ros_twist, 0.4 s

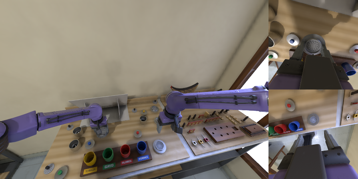R 393 -240 242, 0 0 -100, 0 -100 0, 74. L 530 141 106, 1 0 -100, 3 -100 0, 59. Base. Camera 137 -16 717, 80 -14 -58, -18 -98 0

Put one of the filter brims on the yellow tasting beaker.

right_twist: {linear: {x: 0.000, y: 0.000, z: 0.000}, angular: {x: 0.00, y: 0.00, z: 0.00}}
right_gripper: {position: 0.074}
left_twist: {linear: {x: -0.206, y: 0.091, z: 0.044}, angular: {x: 0.00, y: 0.00, z: 0.00}}
left_gripper: {position: 0.046}
cmd_vel: {linear: {x: 0.000, y: 0.000}, angular: {z: 0.000}}
